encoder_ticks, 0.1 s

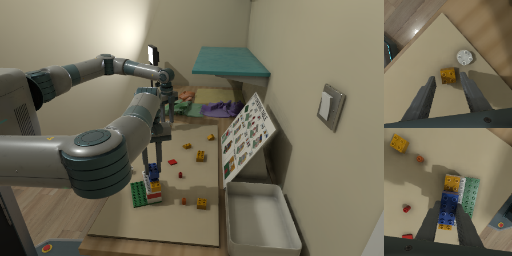R joints 94 12 -90 102 -87 90 -17, 530 44 888, 0 0 -100, -95 -31 0, 31. L joints 97 76 -102 97 -89 84 -20, 532 565 834, 0 0 -100, 65 76 0, 51. Torso joints 606. Base. Camera 658 -642 1384, 1 90 -44, 100 0 2
3112,2183,1024,3212,1061,3069,1850,31,3150,2916,883,3149,1034,3004,1815,51,606,0,0,2048

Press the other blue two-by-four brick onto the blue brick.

3110,2183,1023,3214,1059,3068,1852,0,3150,2916,883,3150,1034,3004,1815,51,606,0,0,2048
